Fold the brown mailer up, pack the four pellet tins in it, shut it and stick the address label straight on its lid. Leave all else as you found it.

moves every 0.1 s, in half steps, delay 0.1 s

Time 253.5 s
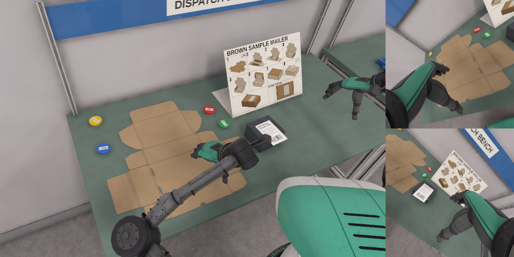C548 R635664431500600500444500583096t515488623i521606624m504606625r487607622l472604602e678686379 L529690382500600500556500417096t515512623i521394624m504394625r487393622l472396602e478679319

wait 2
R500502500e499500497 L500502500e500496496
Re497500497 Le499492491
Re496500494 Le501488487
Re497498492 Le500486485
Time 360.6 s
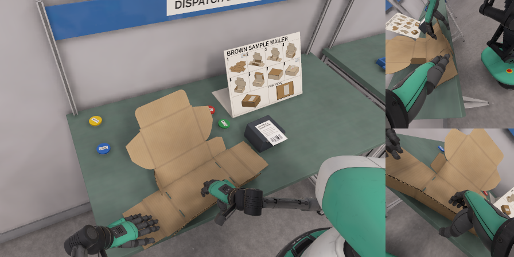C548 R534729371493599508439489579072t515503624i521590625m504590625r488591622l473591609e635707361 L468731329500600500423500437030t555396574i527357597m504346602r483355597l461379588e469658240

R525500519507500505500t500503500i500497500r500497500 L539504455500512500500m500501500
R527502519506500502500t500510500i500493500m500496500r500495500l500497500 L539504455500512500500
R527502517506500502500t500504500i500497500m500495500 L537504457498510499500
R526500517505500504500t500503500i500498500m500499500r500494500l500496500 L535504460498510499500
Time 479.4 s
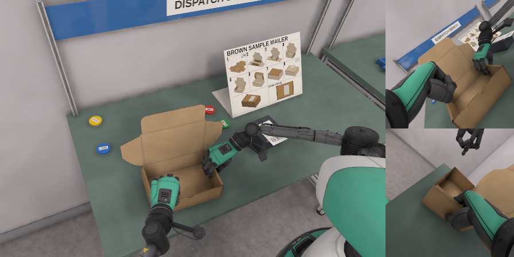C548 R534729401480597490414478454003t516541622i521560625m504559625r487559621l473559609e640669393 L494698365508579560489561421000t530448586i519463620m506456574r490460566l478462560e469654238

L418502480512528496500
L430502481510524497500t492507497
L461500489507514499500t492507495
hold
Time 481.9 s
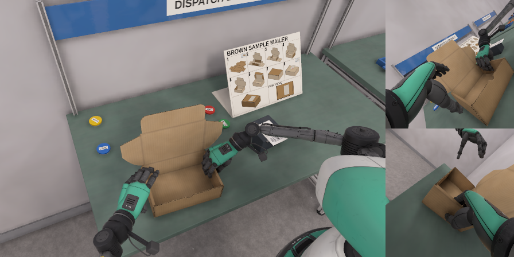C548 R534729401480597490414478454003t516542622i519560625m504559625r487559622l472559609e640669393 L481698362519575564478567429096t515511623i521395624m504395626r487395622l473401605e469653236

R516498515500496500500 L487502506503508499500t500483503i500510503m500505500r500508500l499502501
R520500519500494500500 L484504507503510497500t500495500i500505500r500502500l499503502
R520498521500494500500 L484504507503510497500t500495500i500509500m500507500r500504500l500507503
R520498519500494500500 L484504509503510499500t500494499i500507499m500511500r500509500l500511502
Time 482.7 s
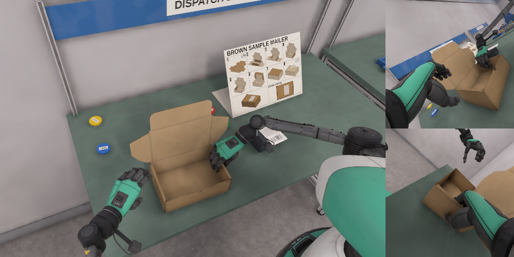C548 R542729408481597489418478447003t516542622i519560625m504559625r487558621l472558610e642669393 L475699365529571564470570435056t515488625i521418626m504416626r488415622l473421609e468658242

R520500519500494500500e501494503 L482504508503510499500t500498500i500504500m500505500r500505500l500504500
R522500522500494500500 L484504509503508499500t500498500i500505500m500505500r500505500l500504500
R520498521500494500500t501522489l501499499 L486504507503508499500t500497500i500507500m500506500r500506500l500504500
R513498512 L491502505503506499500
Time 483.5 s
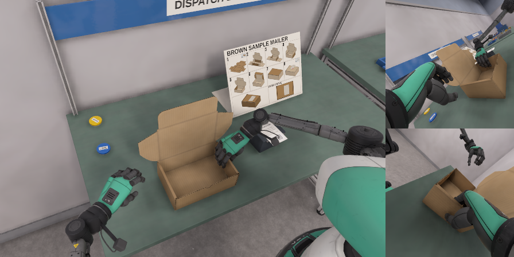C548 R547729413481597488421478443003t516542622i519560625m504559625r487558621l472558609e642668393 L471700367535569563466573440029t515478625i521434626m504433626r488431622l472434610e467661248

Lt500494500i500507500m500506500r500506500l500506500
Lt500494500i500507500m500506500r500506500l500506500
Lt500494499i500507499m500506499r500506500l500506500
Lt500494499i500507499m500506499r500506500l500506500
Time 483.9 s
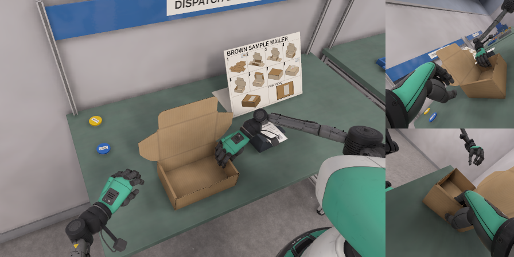C548 R547729413481597488421478443003t516542622i519560625m504559625r487558621l472558609e642668393 L471700367535569563466572440015t515471625i521442626m504440626r488438622l472441610e467661248

Rt500521490m500494497l501500500 Lt500494500i500507500m500505500r500506500l500506500
Rt500510496i501491497m500497499 Lm500504500r500506499
R499500502503500499500t500499500i500501500m501500500r500501500l499500500 Lt500496500m500504500r500506499
R499490502m500501500l500501500 Lt500494500m500505500r500505500
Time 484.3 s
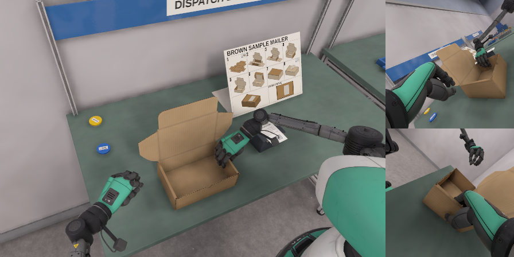C548 R547729413482598488421478443004t516541622i520561625m504559625r487558621l472558609e642668393 L471700367535569563466572440003t515465625i521449626m504445625r487446621l472447610e467661248

R499476497t500501500i499500500m500500499l499500500 Lt500494499
R499466497t500501500m500501500r500501500l500501500 Lt500494500r500502500
R497464497t500499500i500501500m500502500r500502500l500502500 Lt500496499i500502499
R496462499t500490500i500507499m500508500r500509500l500508500 Lt501488496i500507497m500503498
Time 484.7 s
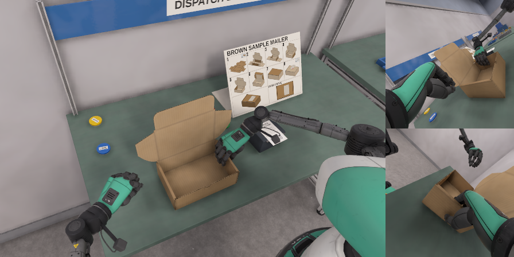C548 R547724413482598489421479443008t516539623i519563626m504561625r487560621l472559609e643666393 L471700367535569563466572440000t515460625i521449626m504449625r487449622l472447610e467661248

R495458496t499480501i501515499m500513500r500513500l500514500 Lt502482493i499510496m500505498
R495454496t499480501i502514499r500513500 Lt504470486i499515493m501508496
R494454498t499492501i502503500m500504500r500505500l501506500e502478505 Lt504475488i499512494m501506497
R487464495500506500500t500499501r500501500l501503500 Lt505475488
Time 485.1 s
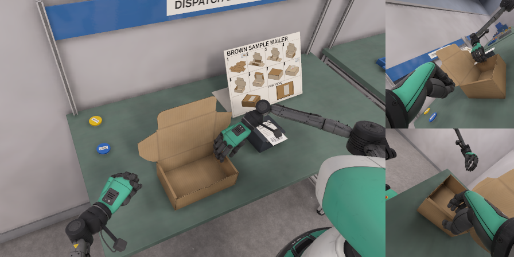C548 R546715412482598489421479443039t515520624i520576625m504573625r487573621l472573609e644663394 L471700367535569563466573440000t513458624i518451625m504452624r487449622l472447610e467661248

R477482487499516497500i501499501m500500501l501499500
R470496479499522497500t500503500i500498500m500497500r500497500 Lt506471486i502514493m500506497
R466498478501524498500t500504500i500499500m499500500r500495500l500497500 Lt506471486i501515493
R466498478501524498500t501511498i500495499m500498499 Lt506471486
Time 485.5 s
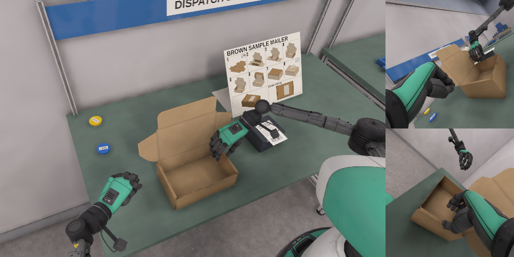C548 R540713409482598491413480454033t515523624i521572625m504571625r487570621l473572609e644661395 L471700367535569563466572440000t514456623i521451625m504452624r487449622l472447610e467661248

R468498478501526498500t500504500i500496500m500495500r500497500l500497500 Lt505474486
R463506479501526496500t500503500i500491500r500495500l500495500 Lt505476488i498515493
R458520477501524496500t500501501i500492501r500495500l500494500e480492507
R452530474501524496500t500508500i500489500m500493500r500495500l500495500 Lt505475487i498516492
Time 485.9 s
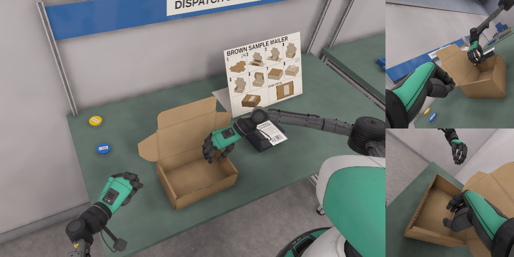C548 R532714404484599495406483470021t515529624i521564625m504566625r487564622l472566609e642660395 L471700367535569563466572440000t513455623i519449626m504451625r487449622l472447610e467661248

R451532476501524496500t500503500i500495500m500495500r500495500l500495500 Lt504481491i500514494m501505497
R459530479501520496500t500503500i500494500m500495500r500495500l500495500
R474534485501514498500t500503500m500495500r500495500l500495500 Lt505475486i498516492m501507496
R485536490503512499500i500495500m500495500r500495500l500495500 Li499517492
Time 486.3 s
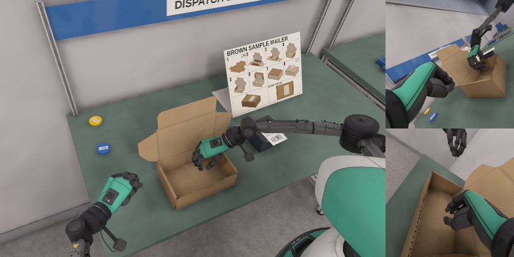C548 R524721400486599497402486484010t515534624i521557626m504560625r487559622l472560609e635660396 L471700367535569563466572440000t513455623i520449626m504451625r487449622l472447610e467662248

R488538491503510499500t500504500i500494500m500495500r500495500l500495500
R486536492501510498500t500504500i500494500m500495500r500495500l500495500 Lt505476487
R486538492501510498500t500504500m500495500r500495500l500496500
R490528494t500504500m500495500 Lt504477488
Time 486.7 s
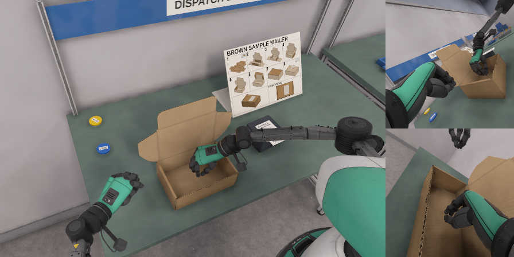C548 R521729399487599499401487491000t515538624i521551626m504554625r487553622l472554609e632663396 L471700367535569563466572440000t514453622i523450625m504451625r487449622l472447610e467662248

Rt500504500
R500502500500502500500t500503499i500497499m500499500
Rt501513495i499492497m500497498
Rt502522490i499487494m500494497
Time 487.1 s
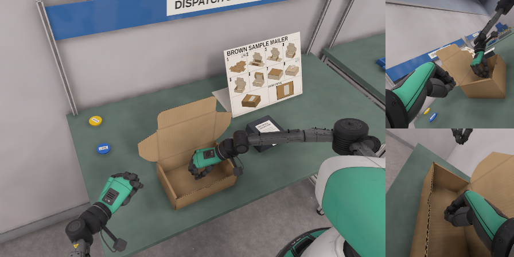C548 R520731398487599500401487493000t515541624i521551626m504551625r487551622l472553609e631664396 L471700367535569563466572440000t514452622i524450625m504451625r487449622l472447610e467662248

Rt504530485i498483492m501492496
Rt504528486
R503500497i497484492 B502500500
R505500493t504524487 B504500500
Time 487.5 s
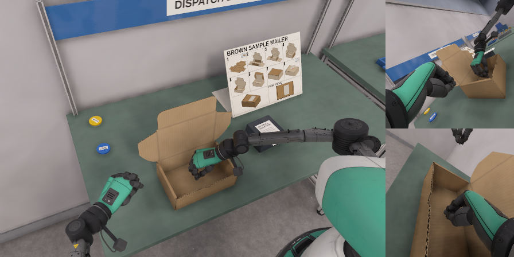C548 R520731398487599500401487493000t514546622i522551626m505549625r487551622l472553609e631664396 L471700367535569563466573440000t514452622i524450625m504451625r487449622l472447610e467662248

R506500490 B506500500
R507500488 B507500500
R510500485 L500500500 B509500500
R514500482 B511500500
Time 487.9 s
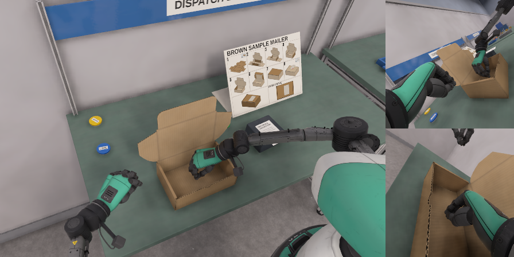C548 R520731398487599500401487493000t514546622i520552626m505550625r487551622l472553609e631664398 L470700370535569563466573440000t514452622i524450625m504451625r487449622l472447610e465662250

R515500480 B513500500
R515500478 B514500500
R516500476e515494500 B515500500
R517500474 B516500500
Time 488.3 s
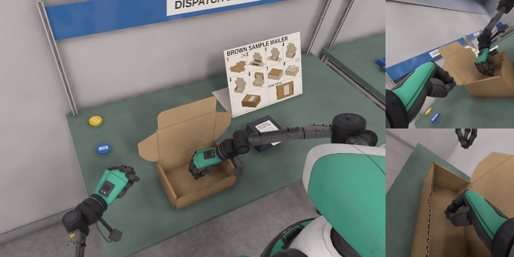C548 R521731398487599500401487493000t514546622i520552626m505550625r487551622l472553609e632664403 L466700374535569563466572440000t514452622i524450625m504451625r487449622l472447610e462661255

R517498474 B516500500
R520500471 B517500500
R520500471 B517500500
R519500473 B517500500
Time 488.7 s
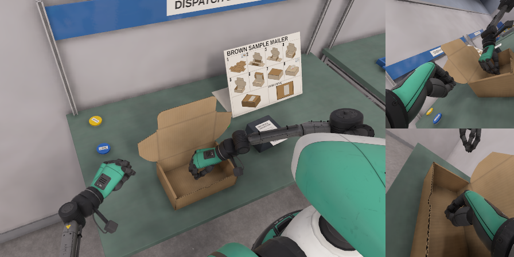C548 R520731398487599500401487493000t514546622i520552626m505550625r487551622l472553609e631664408 L463700380535569563466573440000t514452622i524450625m504451625r487449622l472447610e458661261

R519500473 B517500500
R519498473 B517500500
R517500474 B515500500
R516500476 B514500500
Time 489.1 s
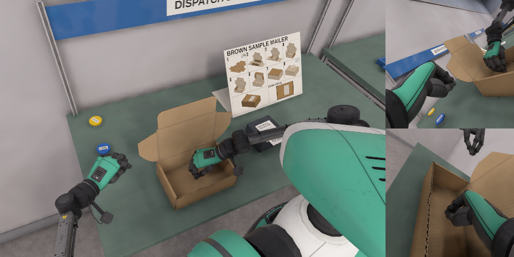C548 R520731399487599500401487493000t514546622i520552626m505550625r487551622l472553609e631665412 L459700386535569563467572440000t514452622i524450625m504451625r487449622l472447610e455661266

R516498476 B514500500
R513498479 B513500500
R511500483 B511500500
R510500485 B509500500
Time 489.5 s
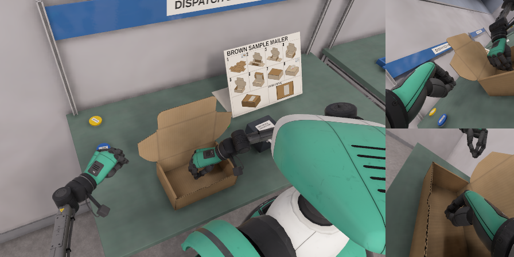C548 R520731399487599500401487493000t514546622i520552626m505550625r487551622l472553609e631665416 L456700390535569563467572440000t514452622i524450625m504451625r487449622l472447610e452661271

R510500487 B507500500
R506500490 B505500500
R505498493 B503500500
hold
